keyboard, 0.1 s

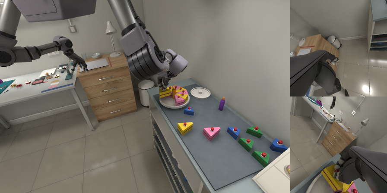R 63 481 742, -2 100 5, -57 -5 82, 5, tips 15 37 124, 21 58 125, 5 57 125, -12 43 56, -28 40 51. L -532 392 937, -19 94 -28, -48 -34 -81, 96, tips 15 12 123, 26 -105 124, 5 -106 125, -16 -106 122, -40 -102 103. Base. Camera 604, -6 58 81, 99 11 0

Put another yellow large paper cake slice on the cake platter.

R> d3 f7 x5
